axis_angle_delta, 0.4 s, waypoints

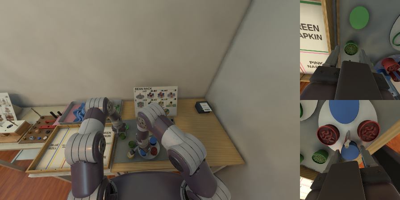R 335 35 58, 0 0 -100, -62 -79 0, 64. L 470 221 69, 0 0 -100, -5 -100 0, 62. Base. Camera 26 -1 867, 72 -2 -69, -3 -100 0

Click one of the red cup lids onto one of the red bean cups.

right position: -0.5 -1.5 2.5; rotation: 0.01 0.29 0.96 0.5; gripper: 6.7
left position: 0.0 0.0 0.0; rotation: -0.21 0.32 -0.92 0.8; gripper: 6.2
base: 0.1 0.0 0.0
